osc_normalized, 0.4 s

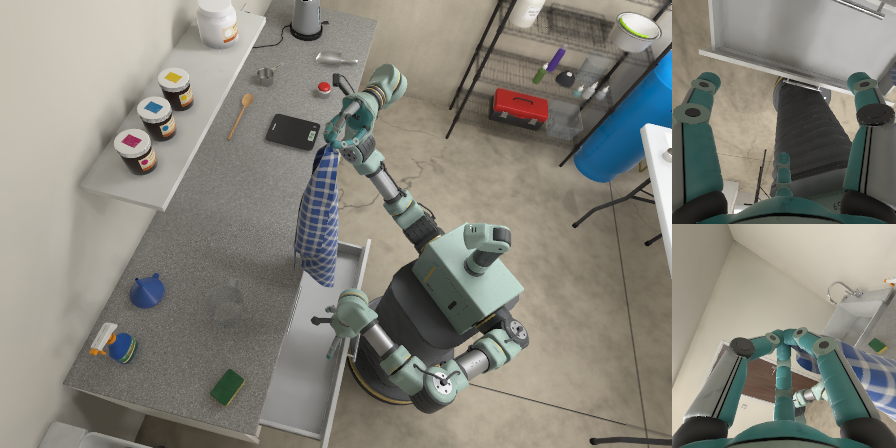R 381 -340 1656, 92 39 1, 1 0 -100, 0, tips 0 -6 147, 6 2 146, -8 5 147. L 448 -66 1080, 0 0 -100, 0 -100 0, 142, tips 0 82 147, 71 -41 147, -71 -41 147. Camera 765 154 2348, -34 -38 -86, -84 53 10

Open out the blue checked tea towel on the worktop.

[0.000, 0.000, 0.000, 0.000, 0.000, 0.000, 0.43, 0.000, 0.000, 0.000, 0.000, 0.000, 0.000, 0.000, 0.000, 0.000, 0.000, 0.000, 0.000, 0.000, 0.000, 0.000, -1.00, 0.000, 0.000, 0.000, 0.000, 0.000, 0.000, 0.000, 0.000, 0.000]
